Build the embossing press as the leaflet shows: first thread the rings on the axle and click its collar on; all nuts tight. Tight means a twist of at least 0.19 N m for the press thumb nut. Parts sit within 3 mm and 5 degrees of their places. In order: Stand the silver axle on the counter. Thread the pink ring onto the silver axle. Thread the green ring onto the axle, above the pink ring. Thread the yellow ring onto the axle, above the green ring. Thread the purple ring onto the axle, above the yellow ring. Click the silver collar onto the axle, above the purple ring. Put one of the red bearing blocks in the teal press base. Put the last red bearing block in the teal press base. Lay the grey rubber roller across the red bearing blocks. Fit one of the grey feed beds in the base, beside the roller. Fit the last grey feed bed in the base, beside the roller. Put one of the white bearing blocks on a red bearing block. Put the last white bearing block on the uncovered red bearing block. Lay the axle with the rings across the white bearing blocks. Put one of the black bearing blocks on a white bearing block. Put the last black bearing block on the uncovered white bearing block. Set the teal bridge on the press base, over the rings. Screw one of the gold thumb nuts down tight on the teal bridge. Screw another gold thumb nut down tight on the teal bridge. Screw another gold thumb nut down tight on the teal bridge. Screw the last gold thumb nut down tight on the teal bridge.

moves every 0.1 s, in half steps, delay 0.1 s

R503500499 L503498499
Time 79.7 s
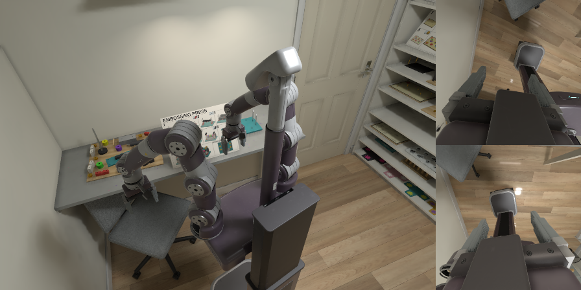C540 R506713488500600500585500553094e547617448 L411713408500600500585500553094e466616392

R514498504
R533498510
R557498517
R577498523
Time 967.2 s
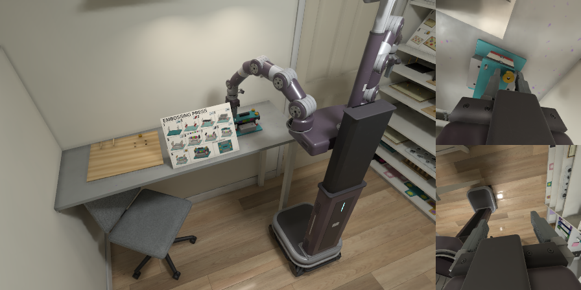C540 R731693613501600500594499534094e693602566 L509746611499600500432499574035e544644570

L501498498503402499500
L501500498503402499500
L501500498500402500500
L501498498500404500500
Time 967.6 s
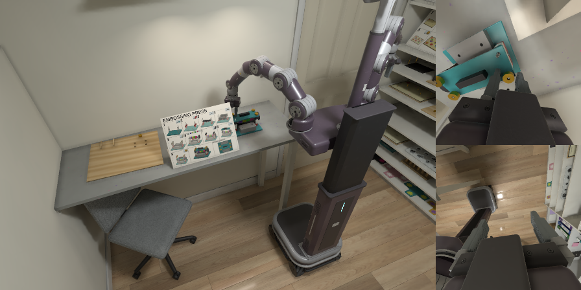C540 R731693613501600500594499534094e693602566 L509746611499600500400499507035e544644571

L501498498500420500500
L501498498500442500500
L501498498502468501500
hold
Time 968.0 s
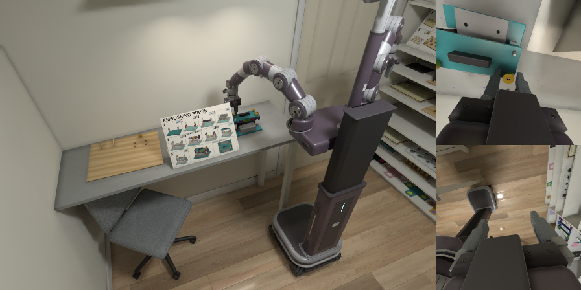C540 R731693613501600500594499534094e693602566 L509746611499600500407499462035e544644570

hold
L501498498500500500500
hold
L501498498500500500497
hold
L501498498500500500497
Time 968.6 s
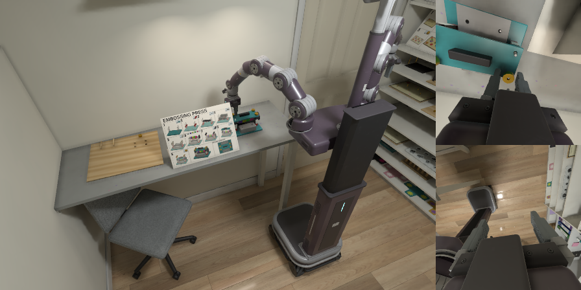C540 R731693613501600500594499534094e693602566 L509746611499600501408499461032e544644570

hold
L501498498500500500497
hold
L501498498500500500497
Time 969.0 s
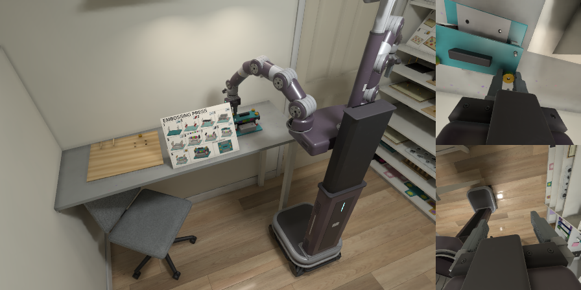C540 R731693613501600500594499534094e693602566 L509746611499600500408499461026e544644570

hold
L503498497500500500497
hold
L503498497500504500497
L501500496500520500497
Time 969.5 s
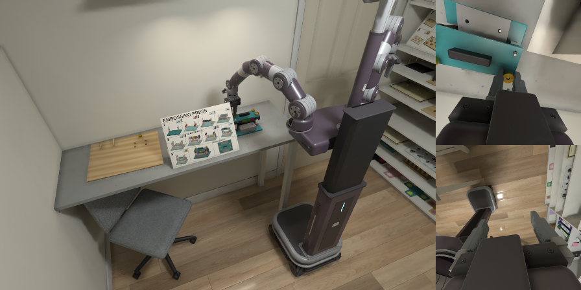C540 R731693613501600500594499534094e693602566 L509746611499600500407499462023e544644570

L501500496500540500497
L503500497500566500500
L503500497498588499497
L503500497498598499500
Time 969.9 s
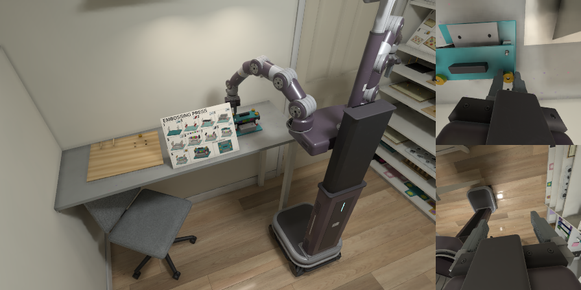C540 R731693613501600500594499534094e693602566 L509746611499600500400499509023e544644570

L503500497500600500500
L503500497500600500500
L503500497497600501497
L503500497497600501500
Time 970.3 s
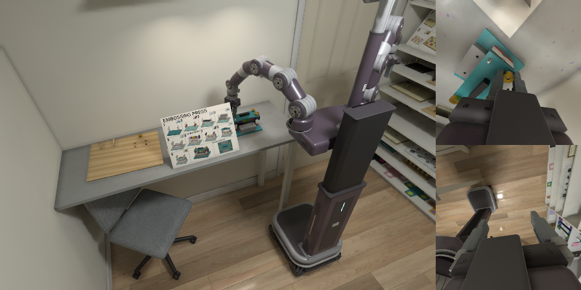C540 R731693613501600500594499534094e693602566 L509746611499600500434499575023e544644570

L503500497498598499497
L501500496498598499497
L501500496498600499497
L501500498498598499497
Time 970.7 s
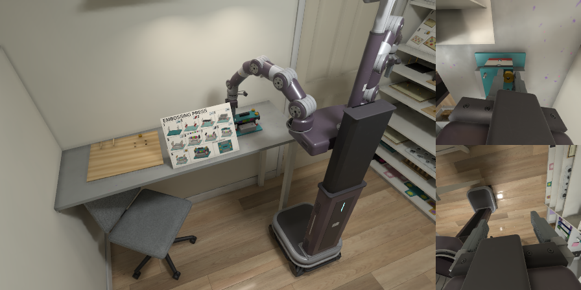C540 R731693613501600500594499534094e693602566 L509746611499600500504500600023e544644570

L501500498498598499500
L501500498500600500500
L501500498500598500497
L503500499497580501500
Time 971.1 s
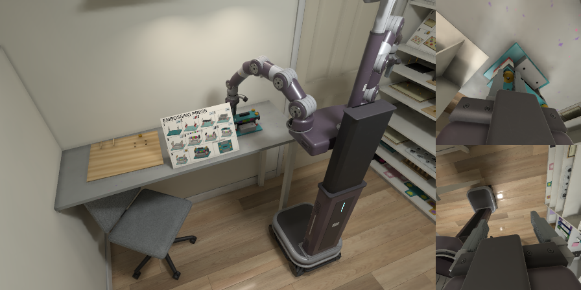C540 R731693613501600500594499534094e693602566 L509746611499600501571500570023e544644570

L503500499497558501500
L503500499500532500500
hold
hold
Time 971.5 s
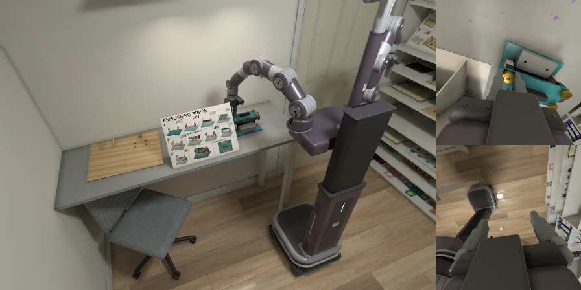C540 R731693613501600500594499534094e693602566 L509746611499600500588501547023e544644570

L501498498500500500500
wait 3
L501498498500500500512
hold
L503498499500498500500
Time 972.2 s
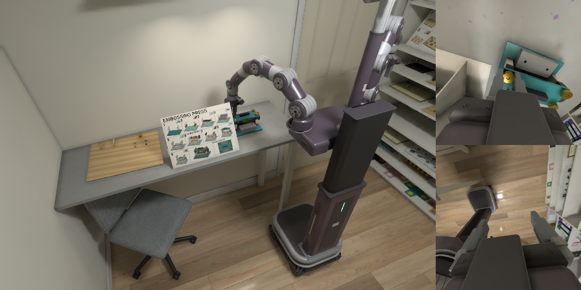C540 R731693613501600500594499534094e693602566 L509746610499600500588501547035e544644570

L503498499500484500500
L501500498500464500500
L501500498502438501500
L501498498502414501500
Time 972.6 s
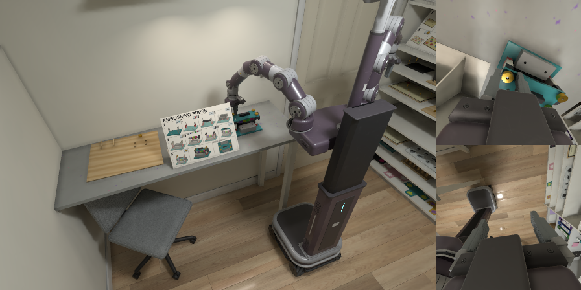C540 R731693613501600500594499534094e693602566 L509747611499600500577501564035e544644571

L501498498503404499500
L501498498503402499500
L501498498501400498500
L501498498500400500500
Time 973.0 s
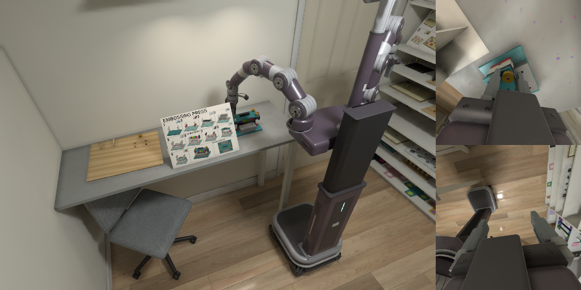C540 R731693613501600500594499534094e693602566 L509746611499600501515500599035e544644570

L501498498500402500500
L501498498502402501500
L501498498502402501500
L501498498502402501500
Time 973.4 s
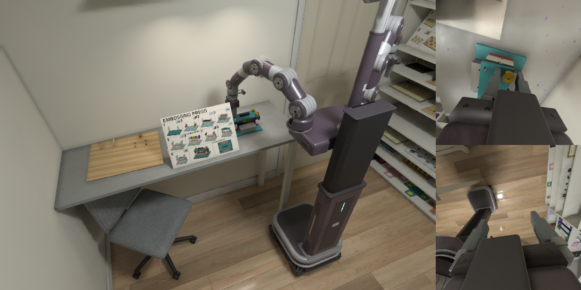C540 R731693613501600500594499534094e693602566 L509746611499600500442499582035e544644571

L501498498503402499500
L501498498503402499500
L499498497500400500500
L501500498500402500500
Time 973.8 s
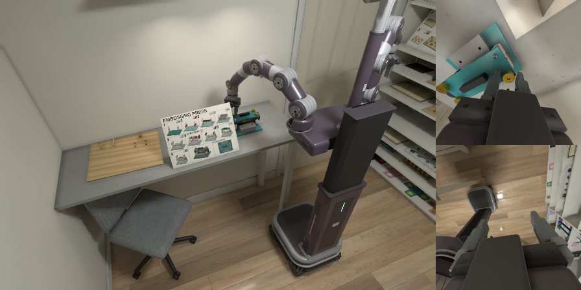C540 R731693613501600500594499534094e693602566 L509746611499600501402499520035e544644570

L501500498500418500500
L501498498502438501500
L501498498502462501500
L501498496500486500500
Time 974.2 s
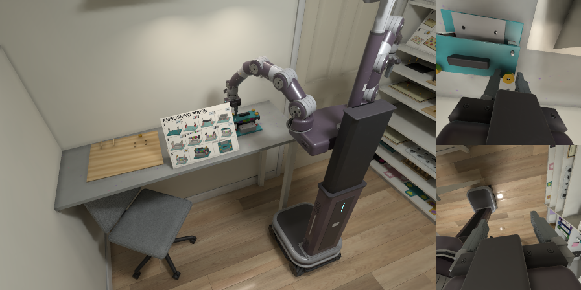C540 R731693613501600500594499534094e693602566 L509746611499600501407499464035e544644570

hold
hold
L501498498500500500497
hold
L501498498500500500497
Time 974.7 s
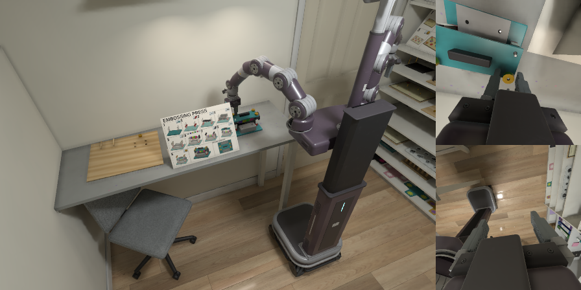C540 R731693613501600500594499534094e693602566 L509746611499600500408499461032e544644570

L501498498500500500497
L501498498500500500497
L501498498500500500497
L501498498500500500497
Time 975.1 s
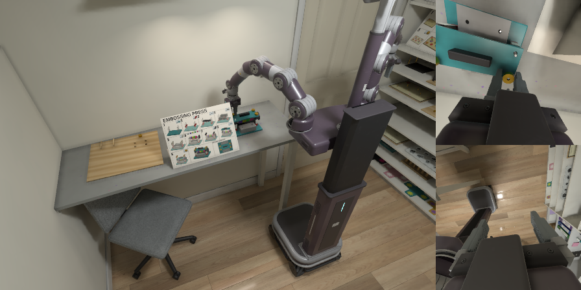C540 R731693613501600500594499534094e693602566 L509746611499600500408499461026e544644570

L501498498500500500497
L503498499500500500497
hold
L503498499500502500497
L503498499500516500497
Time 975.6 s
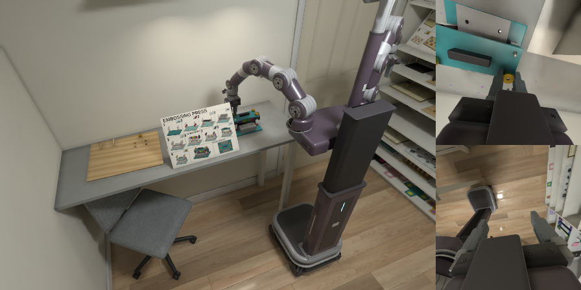C540 R731693613501600500594499534094e693602566 L509746611499600500408499462023e544644570

L503498499500536500497
L503498499500562500497
L503498499500586500500
L503498499500596500497
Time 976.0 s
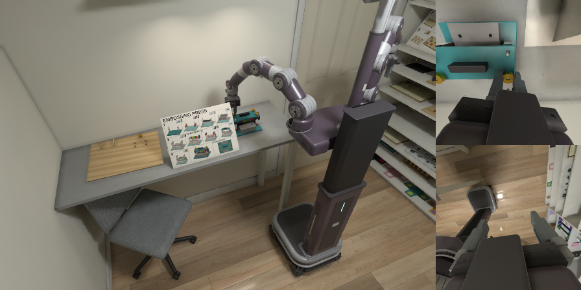C540 R731693613501600500594499534094e693602566 L509746611499600500400499505023e544644570

L503498499500600500500
L503498499500600500500
L503500499500600500500
L503500499500600500500
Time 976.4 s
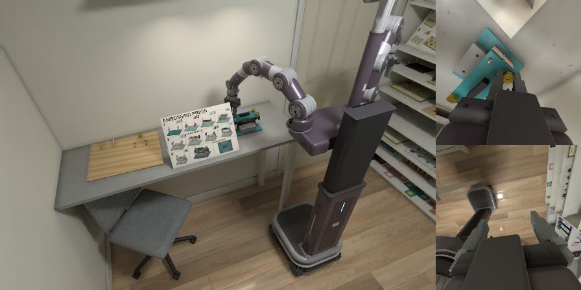C540 R731693613501600500594499534094e693602566 L509746611499600501431499572023e544644570

L504500499498600499500
L504500499497600501500
L503500499500600500497
L503500499500600500497
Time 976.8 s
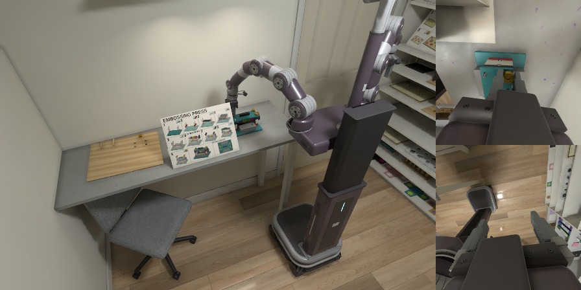C540 R731693613501600500594499534094e693602566 L509746611499600501500499600023e544644570

L503500499498600499497
L503500497498600499497
L501498496500598500500
L503498497500584500497
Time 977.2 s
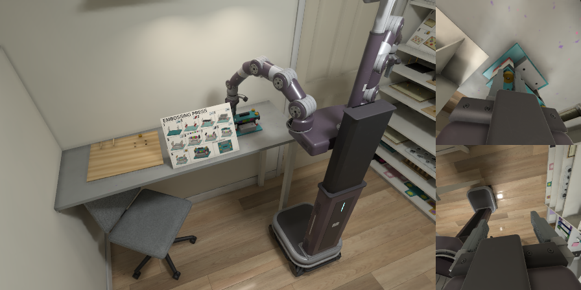C540 R731693613501600500594499534094e693602566 L509747611499600501569500573023e544644570

L503498499499564502500
L503498499499536502500
L503498499500514500500
hold
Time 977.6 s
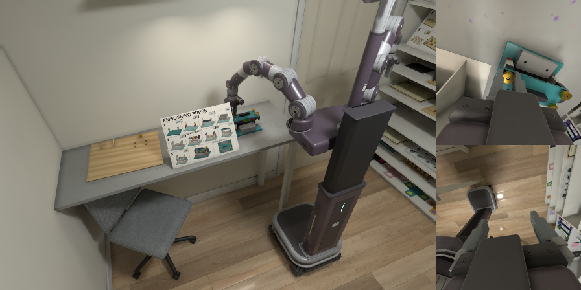C540 R731693613501600500594499534094e693602566 L509747611499600501588500547023e544644570

hold
L503498499500498500512
hold
hold
hold
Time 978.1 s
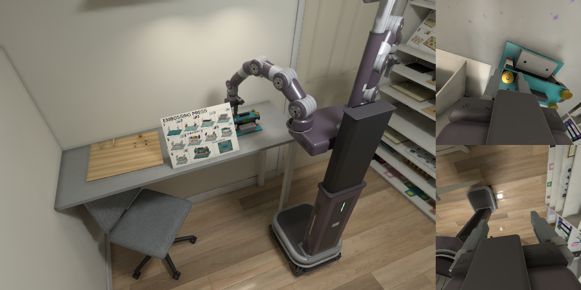C540 R731693613501600500594499534094e693602566 L509747611499600500588501548035e544644570

hold
L499498496500486500500
L501498496500464500500
L501498498500438500500
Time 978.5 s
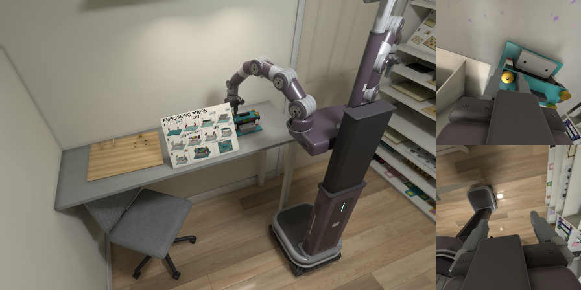C540 R731693613501600500594499534094e693602566 L509746610499600500584501555035e544644570

L501498498500414500500
L501498498502404501500
L501498498502402501500
L501498498503402499500
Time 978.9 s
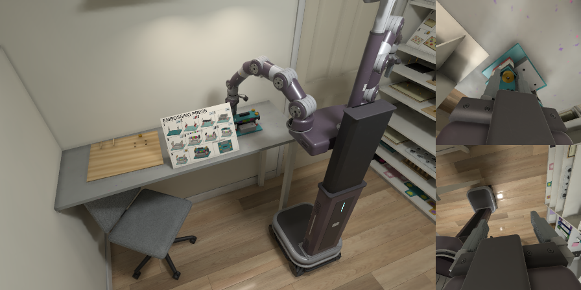C540 R731693613501600500594499534094e693602566 L509746611499600500533500594035e545644570

L501498498503400499500
L499498497500400500500
L501498498500400500500
L500498500502402501500
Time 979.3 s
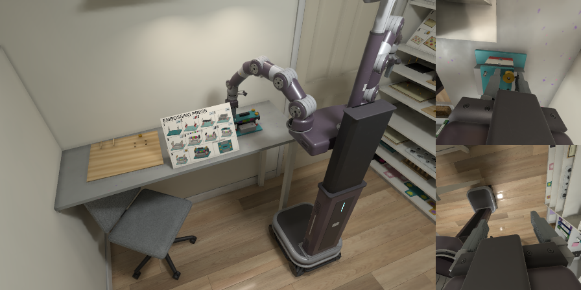C540 R731693613501600500594499534094e693602566 L509746611499600500459500591035e544644570

L501498498502402501500
L501498498503400499500
L501498498503400499500
L501498498500402500500
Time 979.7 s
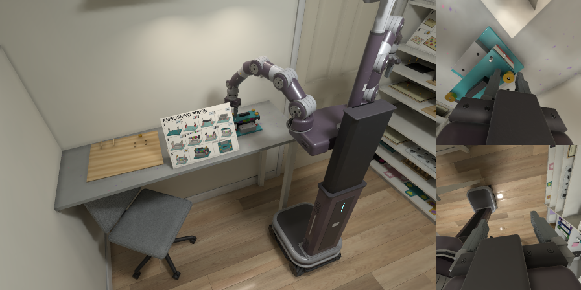C540 R731693613501600500594500534094e693602566 L509746611499600501407499537035e544644570

L501498498500402500500
L501498498502416501500
L501498498502438501500
L501496498500464500500
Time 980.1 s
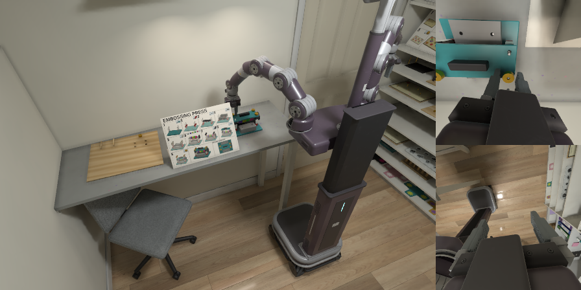C540 R731693613501600500594499534094e693602566 L509746611499600501404499471035e544644570

L501496498500486500500
hold
hold
L501498498500500500496
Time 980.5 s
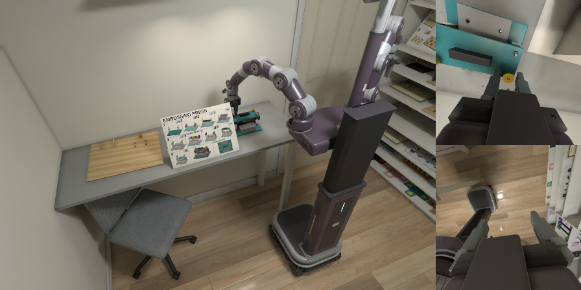C540 R731693613501600500594499534094e693602566 L509746611499600500408499461035e544644570

hold
L501498498500500500496
L501500498500502500496
L501500498500502500496
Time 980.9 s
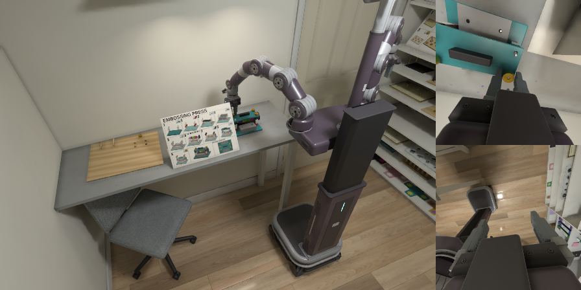C540 R731693613501600500594499534094e693602566 L509746611499600500408499461027e544644570

L501498498500500500496
L501498496500500500496
hold
hold
L503498497500508500496
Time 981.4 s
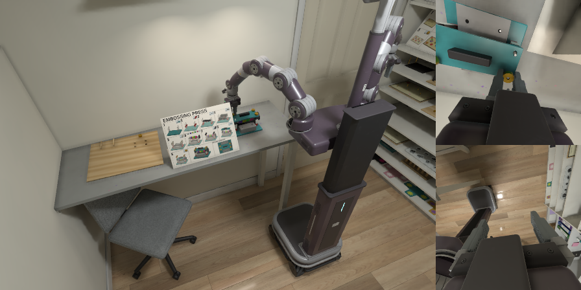C540 R731693613501600500594499534094e693602566 L509746611499600500408499461023e544644570

L503498497500518500500
L503498497500532500500
L503498497500546500500
L503498497500552500500
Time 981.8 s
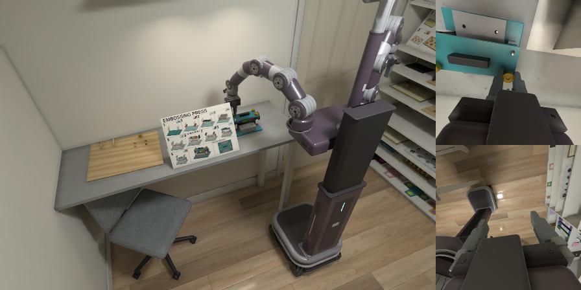C540 R731693613501600500594499534094e693602566 L509746611499600501402499479023e544644570

L503498499500554500500
L503498499500554500500
L503498499500554500500
L503498499499552502500
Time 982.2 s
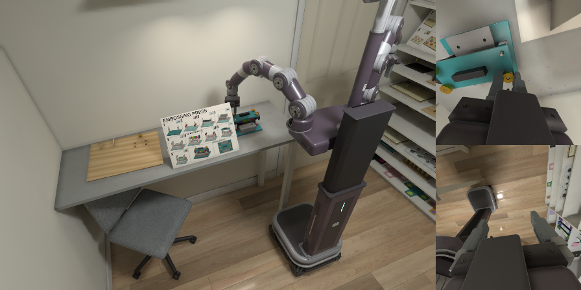C540 R731693613501600500594499534094e693602566 L509746611499600501402499519023e544644570

L503498497499552502500
L503498497500554500500
L503498497498554499500
L503498497498552499500
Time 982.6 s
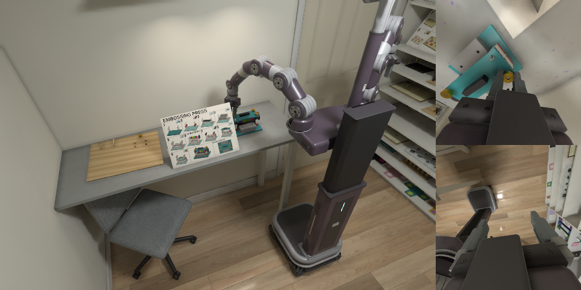C540 R731693613501600500594499534094e693602566 L509746611499600501418499557023e545644570

L503498497500552500500
L501498496500554500506
L501498496500554500500
L501498496498552499500
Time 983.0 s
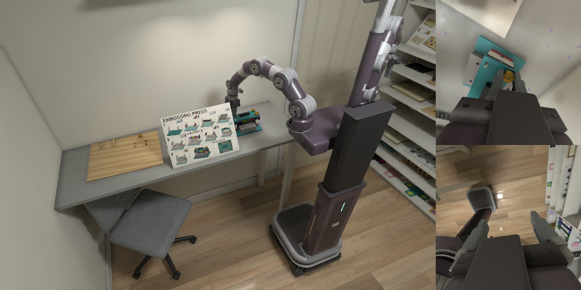C540 R731693613501600500594499534094e693602566 L509746611499600501447499585023e544644570

L501498496498552499500
L501498498500552500500
L501498498500552500500
L501498498500552500500
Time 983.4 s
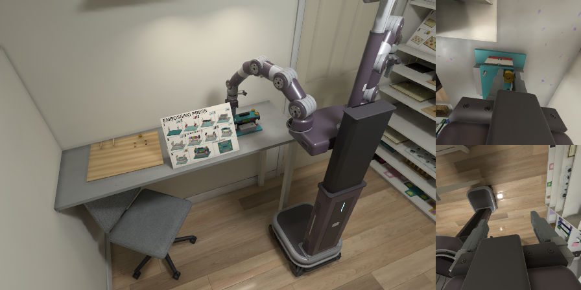C540 R731693613501600500594499534094e693602566 L509746611499600501484499599023e544644570

L501498498499552502500
L501498498497552501500
L501498498498552499500
L501498498500554500500
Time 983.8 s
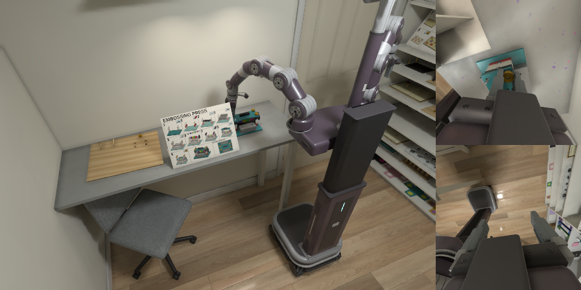C540 R731693613501600500594499534094e693602566 L509746611499600500524500597023e544644570

L501498498500554500500
L501498498500552500500
L501498498500552500500
L501498498499552502500
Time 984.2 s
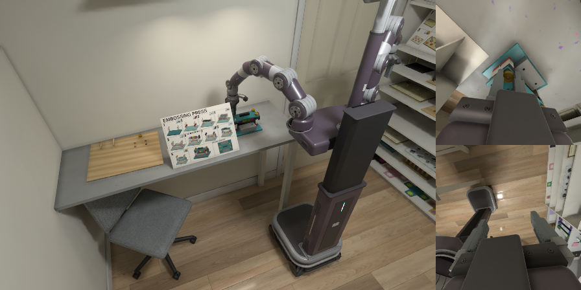C540 R731693613501600500594499534094e693602566 L509746611499600501561500579023e544644570

L501496498499552502500
L501496498500544500500
L503496499500532500500
L503496499500520500500
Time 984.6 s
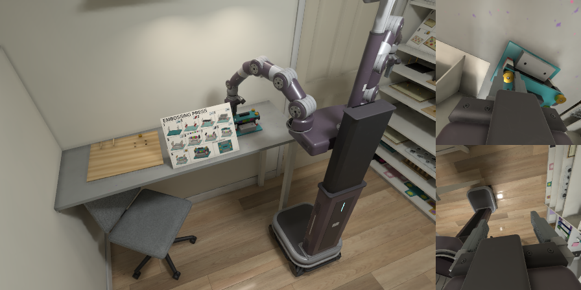C540 R731693613501600500594499534094e693602566 L509746610499600501585500553023e544644570

hold
hold
L503496499500500500515
L503496499500500500512
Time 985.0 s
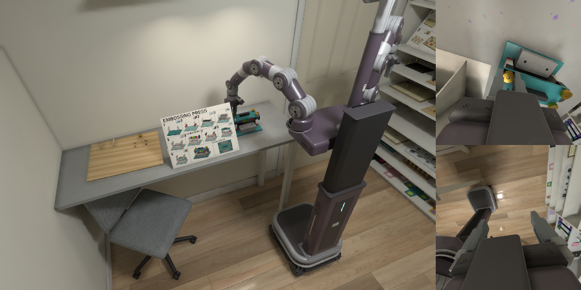C540 R731693613501600500594499534094e693602566 L509746610499600501588500547026e544644570

L501498498500498500500
L501500498500484500500
L501500498500464500500
L501500498500438500500
